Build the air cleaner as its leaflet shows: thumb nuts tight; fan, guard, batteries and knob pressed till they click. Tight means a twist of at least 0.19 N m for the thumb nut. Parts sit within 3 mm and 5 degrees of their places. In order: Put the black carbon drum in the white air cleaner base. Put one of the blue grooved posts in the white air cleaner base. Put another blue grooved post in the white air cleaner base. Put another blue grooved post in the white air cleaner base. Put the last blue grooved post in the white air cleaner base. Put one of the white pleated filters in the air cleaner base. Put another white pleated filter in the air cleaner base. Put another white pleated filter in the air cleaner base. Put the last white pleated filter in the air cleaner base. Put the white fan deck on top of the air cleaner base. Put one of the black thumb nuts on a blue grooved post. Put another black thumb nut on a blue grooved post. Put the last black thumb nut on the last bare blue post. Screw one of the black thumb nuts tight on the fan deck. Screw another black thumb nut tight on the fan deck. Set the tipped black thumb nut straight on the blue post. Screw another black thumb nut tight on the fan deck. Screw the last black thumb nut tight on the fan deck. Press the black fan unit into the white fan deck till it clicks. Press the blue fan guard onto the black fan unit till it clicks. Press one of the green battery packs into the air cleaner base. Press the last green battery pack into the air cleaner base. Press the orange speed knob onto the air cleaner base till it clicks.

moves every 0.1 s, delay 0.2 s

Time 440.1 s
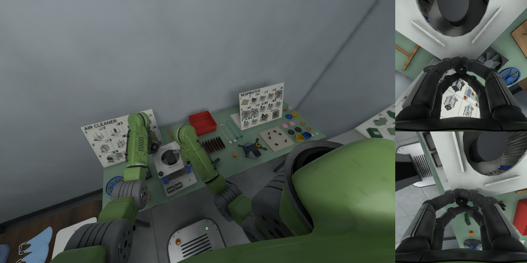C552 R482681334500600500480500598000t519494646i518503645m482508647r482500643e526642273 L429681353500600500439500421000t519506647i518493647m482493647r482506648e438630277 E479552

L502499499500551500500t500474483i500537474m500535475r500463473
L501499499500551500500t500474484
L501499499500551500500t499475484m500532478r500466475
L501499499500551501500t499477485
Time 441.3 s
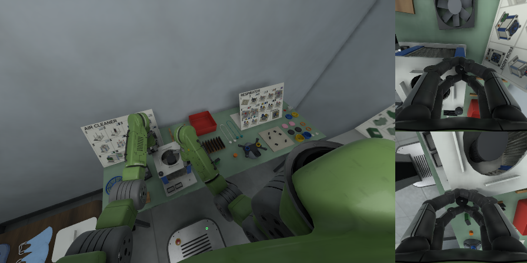C552 R482681334500600500480500598000t519494646i518503645m482508647r482500643e525642274 L429681353501600500471500596000t519500645i518493647m482498644r482504646e438627277 E479552

L501499499501551500500t499485490i500530480m500524485r500470480
L501499500501551501500t499484490i500532479m500525484e500499500
L501499499500551501500t499484490i500534477m500526483r500467477
L501499500500551500500t499482488i500538474m500529480r500464474
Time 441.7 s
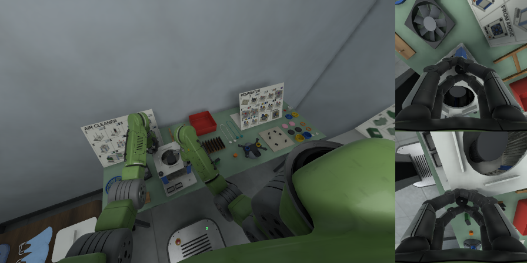C552 R482681334500600500480500598000t519494646i518503645m482508647r482500643e526642274 L429681353501600500543499591000t519498643i518492648m482498644r482506647e438626276 E479552

L501500500500551500500t499481487i500539472m500530479r500463473
L501500499500551500500i500540472
L500499499500552500500
L500499499500551500500
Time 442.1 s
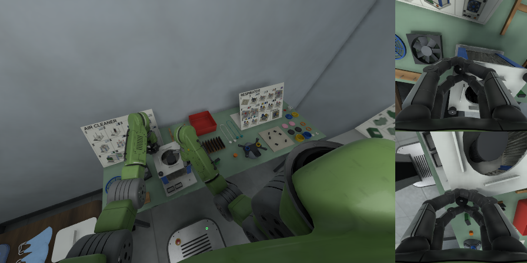C552 R482681334500600500480500598000t519494646i518503645m482508647r482500643e525642274 L429681353500600500592500539000t519498643i518490648m482499643r482506647e438624276 E479552

L500500499501548500500t499487492i500534479m500523486r500469479
L501500500501531500500t499486492i500535478m500523485r500469479
L501499500500512500500t499483490i500538475m500526482r500466476
L501499500t499482488i500539473m500528481r500464474
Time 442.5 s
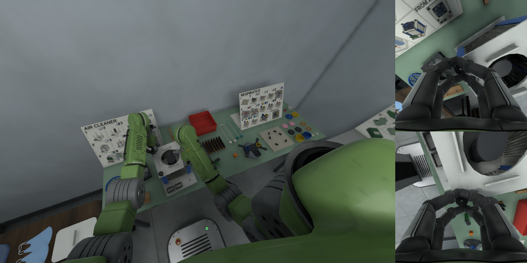C552 R482681334500600500480500598000t519494646i518503645m482508647r482500643e525642274 L429681353501600500598499478000t519499643i518491648m482499644r482505647e438623276 E479552

L501499500500500500500t500480487i500540471m500529479r500462472
R502499501500495500500t500525485i500469478m500464475r500527482 L501499500500496500500t500481487i500540472m500528480r500462472
R502499500500475500500t500516491i500480487m500475484r500516490 L501499500500477500500t499491494i500529482m500518489r500473482
R502500500500453500500t500497498i500503498m500498495r500494500 L501499500500456500500t499511501i500505494m500495500r500497494
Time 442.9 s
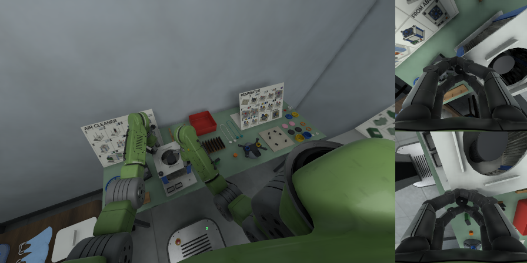C552 R482681334500600500478500598000t519494646i518503645m482508647r482500643e525642274 L429681353501600500597499478000t519498643i518491648m482499643r482507648e438622276 E479552

R502500500500440500500t500483500i500520501m500515499r500478503 L501500499500445500500t499523503i500487498m500478503r500516498
R502500500500437500500t499482501i500521502m500516500r500477504 L501499499500442501500t500523504i500483500m500476504r500520501
R501499499500437500500i500519502m500515502 L501499499500442500500m500478503r500520502
R500499499500438500500i500508501 L501499499500442500500t500506501i500492501m500491501r500508501
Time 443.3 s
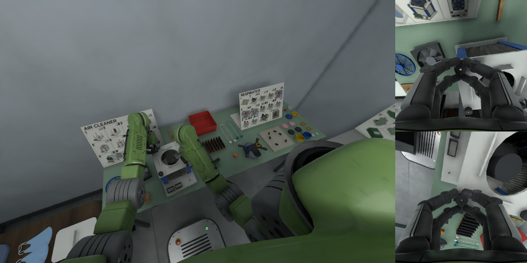C552 R483681334500600500411500546027t518478646i518521646m482521646r482480646e526639273 L429681353500600500583500555026t518522647i518480646m482480646r482520646e438624276 E479552

R500499498500438500500 L500500498500442500500t500502500m500498500
R500499499501438500500 L500499498500442500500
R500500499501438500500 L500499499500442500500
R500500499500438500500 L500499499500442500500
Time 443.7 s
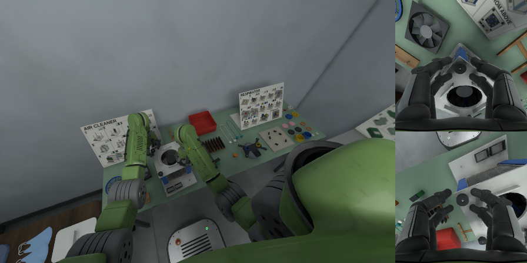C552 R483681334500600500404500471035t518475646i518526646m482525646r482476646e526636272 L429681352501600500526500597034t519525647i518475647m482474647r482525647e438626276 E479552

R498499499501438501500 L500500499500442500500
R495499500502442502500 L501500499500442500500
R492499501502463503500 L502499501501442499500
R492499501502485504500 L503499504502446498500
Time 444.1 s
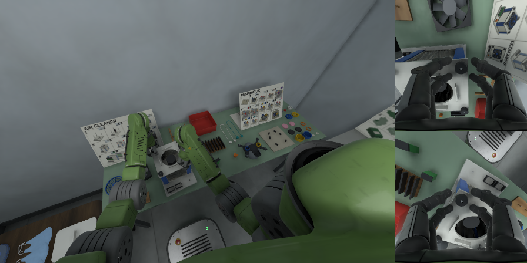C552 R481681334498600501468500405035t518475646i518526646m482525646r482476646e526634272 L429681353500600501438500578034t519525647i518475647m482475647r482525647e438627276 E479552

R493499501501497504500 L503499506503465497500
R496499500 L504498507504486497500
R498499499500501501500 L504499505
L503499502502500499500
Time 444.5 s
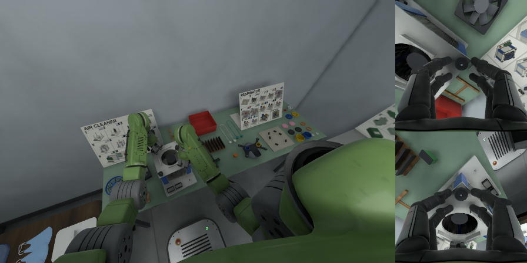C552 R479681335494600502473500404035t518475646i518526646m482525646r482476646e526634272 L430681355503600505411500546034t519525647i518475647m482475647r482525647e438628276 E479552

hold
L500499499
hold
hold
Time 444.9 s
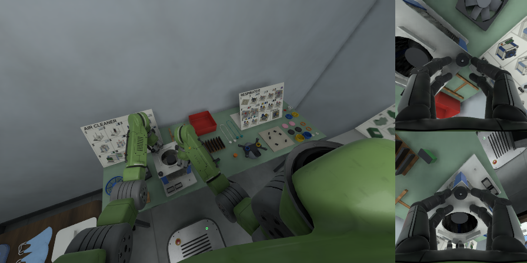C552 R478681335493600502473500404035t518475646i518526646m482525646r482476646e526634272 L431681356504600506411500546034t519525647i518475647m482475647r482525647e438629276 E479552

L500500499
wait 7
R500500500t500505500i500495500m500496500r500504500 L499499498t500494500i500506500m500505500r500495500
R499500500
Rt500505500i500495500m500495500r500504500 Lt500494500i500506500m500505500r500495500
